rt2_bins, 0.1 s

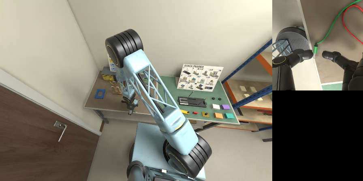R 397 317 38, 2 -8 -100, 99 -15 4, 23, tips 0 -24 158, 30 124 157, 0 22 160, -30 124 157. Camera 9 215 1008, 54 9 -84, 17 -98 0

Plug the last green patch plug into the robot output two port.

0 127 128 122 128 128 128 217 128 128 128 128 128 128 128 128 128 128 128 128
